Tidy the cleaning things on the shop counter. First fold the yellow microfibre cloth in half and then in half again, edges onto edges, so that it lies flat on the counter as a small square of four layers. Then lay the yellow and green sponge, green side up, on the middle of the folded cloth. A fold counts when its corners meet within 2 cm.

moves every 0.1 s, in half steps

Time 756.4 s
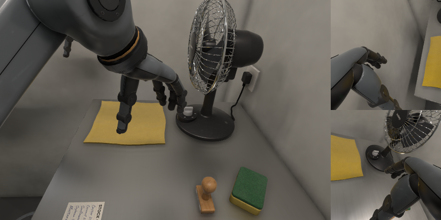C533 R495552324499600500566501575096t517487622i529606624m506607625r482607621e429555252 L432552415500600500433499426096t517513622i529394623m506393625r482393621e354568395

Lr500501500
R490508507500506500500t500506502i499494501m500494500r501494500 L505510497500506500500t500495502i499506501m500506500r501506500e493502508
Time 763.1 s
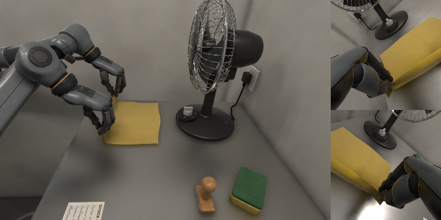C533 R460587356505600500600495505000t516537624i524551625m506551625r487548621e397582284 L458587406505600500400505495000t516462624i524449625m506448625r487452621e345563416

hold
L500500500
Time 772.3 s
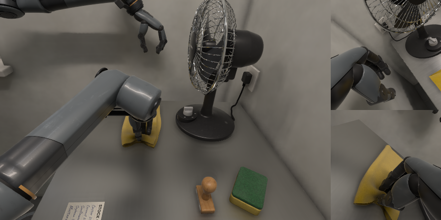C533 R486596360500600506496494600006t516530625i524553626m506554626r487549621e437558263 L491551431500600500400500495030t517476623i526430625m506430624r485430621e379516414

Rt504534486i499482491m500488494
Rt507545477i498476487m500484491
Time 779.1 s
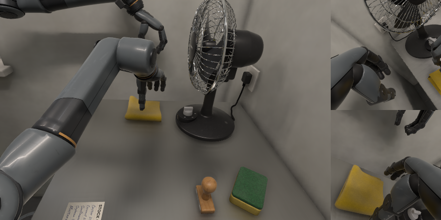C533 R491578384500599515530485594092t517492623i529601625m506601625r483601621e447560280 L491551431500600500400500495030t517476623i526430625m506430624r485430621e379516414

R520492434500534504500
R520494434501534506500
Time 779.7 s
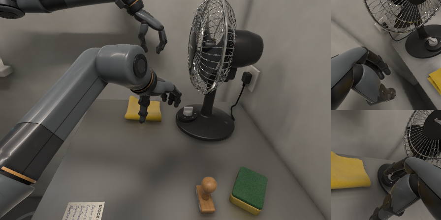C533 R499576363502598518566485574092t517492623i529601625m506601625r483601621e435563267 L491551431500600500400500495030t517476623i526430625m506430624r485430621e379516414

R525498435500534504500
R527498434501534506500
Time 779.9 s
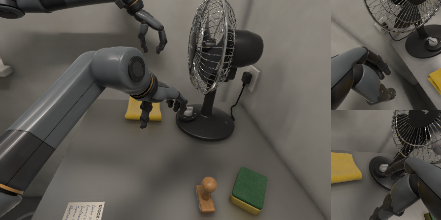C533 R501576357502598517573486567092t517492623i529601625m506601625r483601621e432563264 L491551431500600500400500495030t517476623i526430625m506430624r485430621e379516414

R528498436503536505500
R529500438502536504500
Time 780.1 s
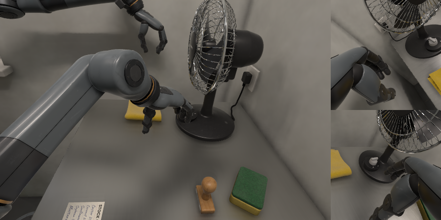C533 R505576348503598519584487553092t517492623i529601625m506601625r483601621e429564263 L491551430500600500400500495030t517476623i526430625m506430624r485430621e379516414

R531500439502536504500
R534500440502536504500
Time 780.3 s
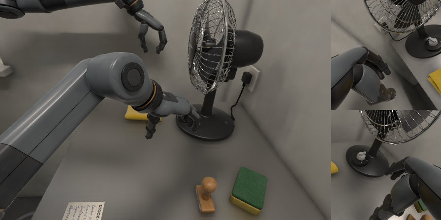C533 R508576341504598519591488540092t517492623i529601625m506601625r483601621e426565262 L491551430500600500400500495030t517476623i526430625m506430624r485430621e379516414

R535502441500536504500
R538502442502536504500
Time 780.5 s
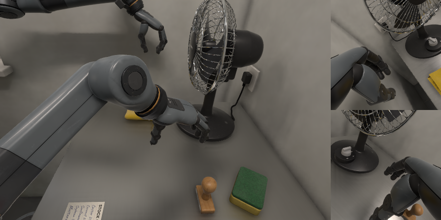C533 R512576335505598519596490527092t517492623i529601625m506601625r483601621e425566262 L491551430500600500400500495030t517476623i526430625m506430624r485430621e379516414

R540502443502534504500
R542502447502534504500
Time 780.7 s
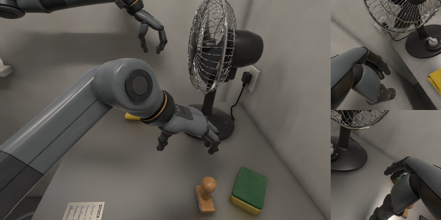C533 R517576328506598519599491514092t517492623i529601625m506601625r483601621e425567263 L491551430500600500400500495030t517476623i526430625m506430624r485430621e379516414

R544502450502536504500
R548504453502536504500
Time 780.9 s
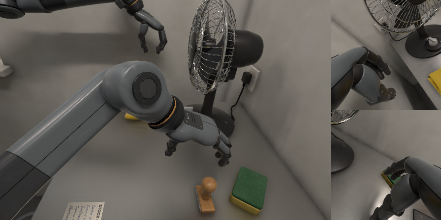C533 R522576323507598519600493500092t517492623i529601625m506601625r483601621e426567264 L491551430500600500400500495030t517476623i526430625m506430624r485430621e379516414

R552504457502536504500
R557504462503536505500
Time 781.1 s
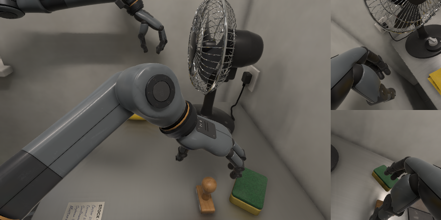C533 R528577318508598519599495486092t517492623i529601625m506601625r483601621e428567267 L491551430500600500400500495030t517476623i526430625m506430624r485430621e379516414

R560504469503536505500e540490525
R564506476502536504500
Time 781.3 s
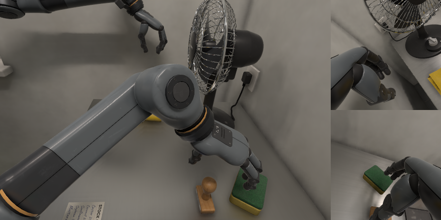C533 R535578315509598519596497473092t517492623i529601625m506601625r483601621e433566269 L491551431500600500400500495030t517476623i526430625m506430624r485430621e379516414

R565508482499536503500
R567508490502536504500
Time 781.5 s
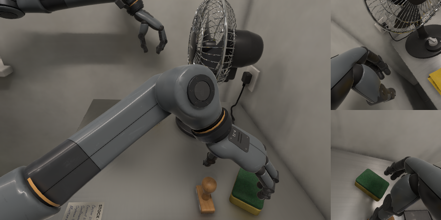C533 R542579313510598518591499460092t517492623i529601625m506601625r483601621e438565274 L491551430500600500400500495030t517476623i526430625m506430624r485430621e379516414

R566508497502530504500
R562508502501520502500
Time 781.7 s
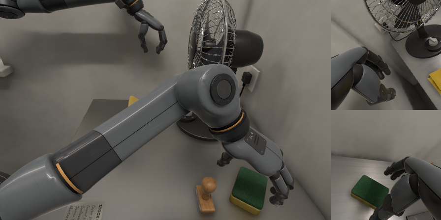C533 R550579313510598518587501450092t517492623i529601625m506601625r483601621e444563279 L491551431500600500400500495030t517476623i526430625m506430624r485430621e379516414

R544506502500510500500
R519502502
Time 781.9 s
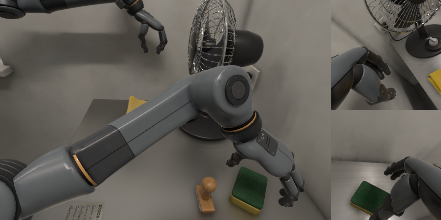C533 R554580313510598518585501448092t517492623i529601625m506601625r483601621e448560283 L491552431500600500400500495030t517476623i526430625m506430624r485430621e379516414

hold
hold
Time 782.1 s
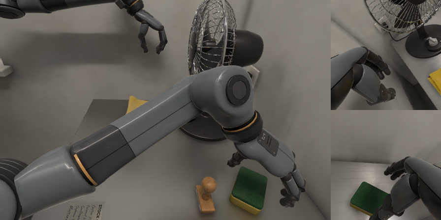C533 R554580313510598518585501448092t517492623i529601625m506601625r483601621e448560283 L491551430500600500400500495030t517476623i526430625m506430624r485430621e379516414

hold
R502528508
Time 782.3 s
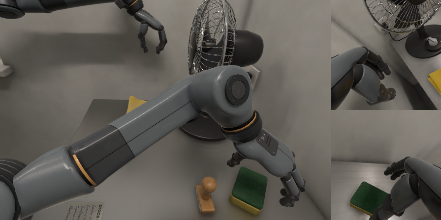C533 R554580313511598518585500448092t517492623i529601625m506601625r483601621e448560283 L491551430500600500400500495030t517476623i526430625m506430624r485430621e379516414

R506556515499502498500
R505562513
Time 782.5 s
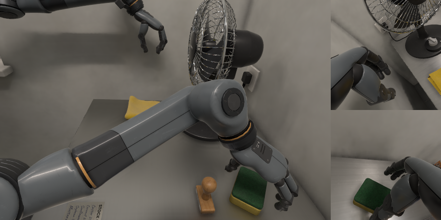C533 R555588315511598517585500447092t517492623i529601625m506601625r483601621e447562284 L491551430500600500400500495030t517476623i526430625m506430624r485430621e379516414

R502552508
R501540502
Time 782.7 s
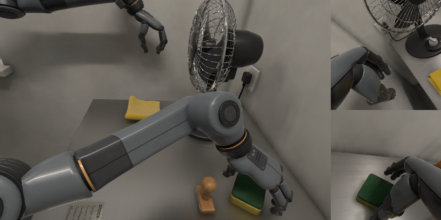C533 R555593315511598517585500447092t517492623i529601625m506601625r483601621e446563285 L491552431500600500400500495030t517476623i526430625m506430624r485430621e379516414

R500530500
R498516501
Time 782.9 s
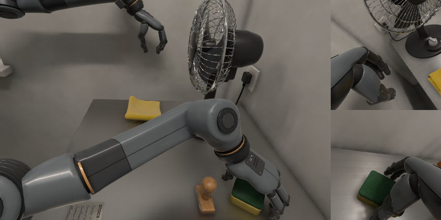C533 R555596315511598517585500447092t517492623i529601625m506601625r483601621e445563286 L491551430500600500400500495030t517476623i526430625m506430624r485430621e379516414

hold
R500500500
hold
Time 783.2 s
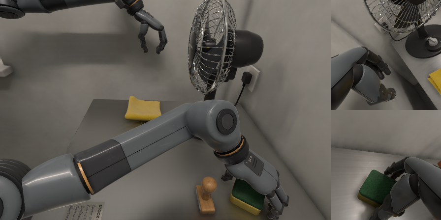C533 R555596315511598517585499447092t517492623i529601625m506601625r483601621e445564286 L491551431500600500400500495030t517476623i526430625m506430624r485430621e379516414

Rt500503500i500497500m500498500r500496500
Rt500509500i499492500m500492500r501491500
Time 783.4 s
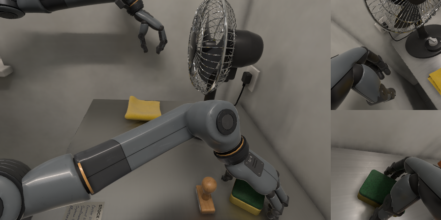C533 R555596315511598517585499447090t517493624i528600625m506601625r483600621e445564286 L491551431500600500400500495030t517476623i526430625m506430624r485430621e379516414

Rt500512500i499488500m500488500r501487500
Rt500511500i499489500m500488500r501487500
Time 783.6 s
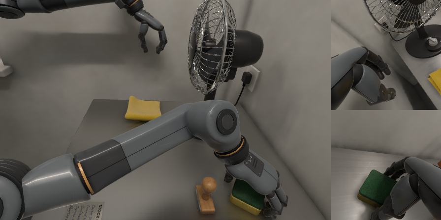C533 R555596315511598517585499447079t517499624i528594625m506596625r483594621e445564286 L491551431500600500400500495030t517476623i526430625m506430624r485430621e379516414

Rt500511500i499489500m500488500r501488500
Rt500502500i500499500m500499500r500496500
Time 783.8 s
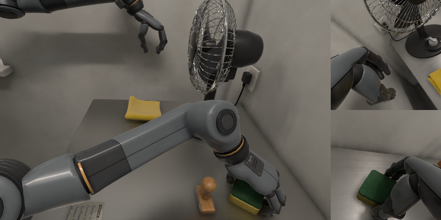C533 R555596315511598517585499447062t517507624i527585625m506586625r484584621e445564286 L491551431500600500400500495030t517476623i526430625m506430624r485430621e379516414

Rt500506500i500498500m500500499r500497500
Rt500511500i500496500m500499500r500498500
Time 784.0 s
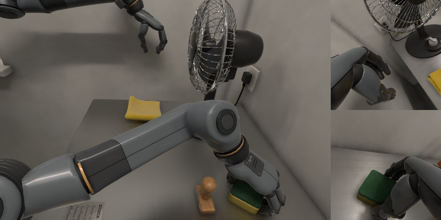C533 R555596315511598517585499447062t517507624i527586625m506586625r484583621e445564286 L491551431500600500400500495030t517476623i526430625m506430624r485430621e379516414

Rt500512500i500494500m500497500
Rt500510499i500494500m500497500r500497500
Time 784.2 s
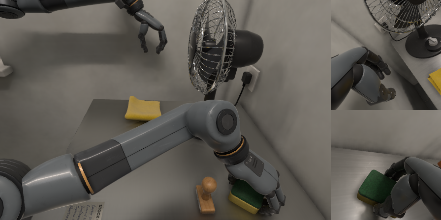C533 R555596315511598517585499447055t517512624i527583625m506585625r484582621e445564286 L491551431500600500400500495030t517476623i526430625m506430624r485430621e379516414

R499494498t500509499i500494500m500496500r500496500
R498468496t500509499i500494500m500495500r500495500e506490490
